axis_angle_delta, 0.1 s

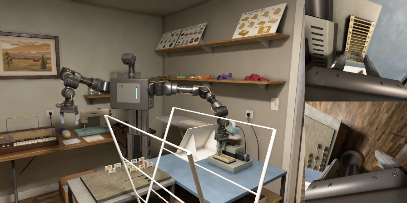R 580 -255 1146, 0 0 -100, 0 -100 0, 110. L 180 773 924, 6 -4 -100, 78 -62 8, 49. Base. Camera 1836 760 1502, -94 -30 -14, -30 95 0

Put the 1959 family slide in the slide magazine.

right position: 0.0 0.0 0.0
left position: -0.1 0.1 -0.5; gripper: 4.5
base: 0.0 0.0 0.0
